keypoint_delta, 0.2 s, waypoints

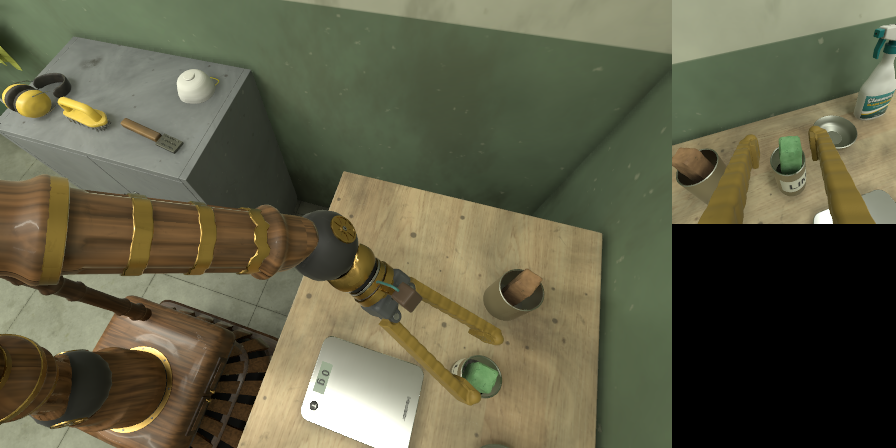R 175 611 38, 71 55 -43, -51 0 -86, 76. Camera 804, -7 90 43, 100 8 0

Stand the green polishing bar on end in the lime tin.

R486462507500500501500500501
